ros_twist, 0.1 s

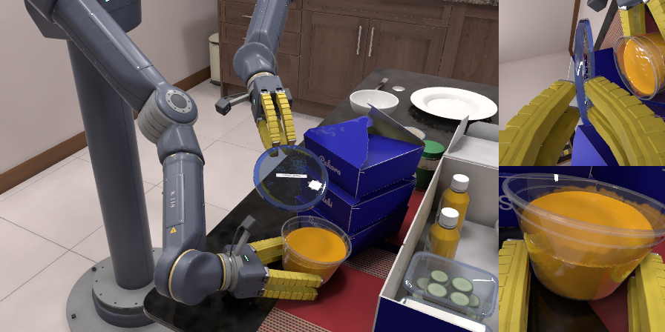R 702 -443 23, 73 63 -27, 66 -76 0, 94. L 635 -357 228, 47 -81 -36, -18 31 -93, 6. Camera 815 -1118 660, -26 81 -52, 95 31 0

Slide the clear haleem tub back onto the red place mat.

right_twist: {linear: {x: 0.029, y: -0.039, z: 0.001}, angular: {x: 0.00, y: 0.00, z: 0.00}}
right_gripper: {position: 0.089}
left_twist: {linear: {x: -0.132, y: 0.107, z: -0.154}, angular: {x: 0.02, y: 0.04, z: -0.48}}
left_gripper: {position: 0.000}
